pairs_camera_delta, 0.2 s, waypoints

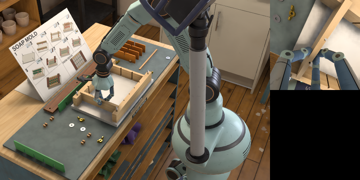R -147 47 1593, -8 77 64, 49 -53 70, 7, tips 0 -16 146, 6 6 144, -6 6 144. Base. Camera 1168, 1 -75 -66

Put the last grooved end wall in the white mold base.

position x=+1 y=+7 z=+6 rotation rx=+0.0 ry=-0.1 rz=+0.1 grip=-7 thumb thumb_x=+0 thumb_y=+4 thumb_z=-1 index index_x=-3 index_y=-2 index_z=-2 middle middle_x=+3 middle_y=-2 middle_z=-2 | base forward=+0 left=+0 turn_left=+0.0
